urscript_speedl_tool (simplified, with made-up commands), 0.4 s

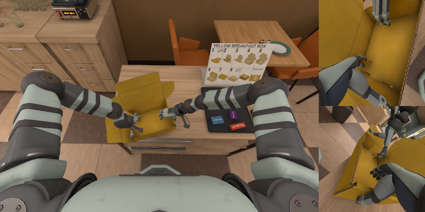R 49 717 321, 0 100 6, -99 0 14, 65, tips 12 -2 104, 17 76 105, 3 76 105, -11 77 102. L -140 730 271, -1 96 -29, -16 -28 -94, 81, tips 12 31 90, 18 -111 89, -4 -117 87, -4 -99 94. Base. Head 0 60. Camera 1554, 0 87 50, 100 0 0

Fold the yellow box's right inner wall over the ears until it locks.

right: speedl(in_tool([-0.002, 0.088, 0.165, 0.01, 0.10, 0.07]), a=5)
right: rq_move(63)
right: set_thumb([0.001, 0.004, -0.001])
right: set_index([0.000, 0.000, 0.000])
right: set_middle([0.000, 0.000, 0.000])
right: set_ring([0.000, 0.000, 0.000])
left: speedl(in_tool([-0.002, -0.001, 0.002, 0.00, 0.00, 0.00]), a=5)
left: rq_move(1)
left: set_thumb([0.000, 0.000, 0.000])
left: set_index([0.000, 0.000, 0.000])
left: set_middle([0.015, 0.009, 0.006])
left: set_ring([-0.026, -0.014, -0.004])
set_base([0.000, 0.000, 0.000])
set_head([0.00, 0.00])
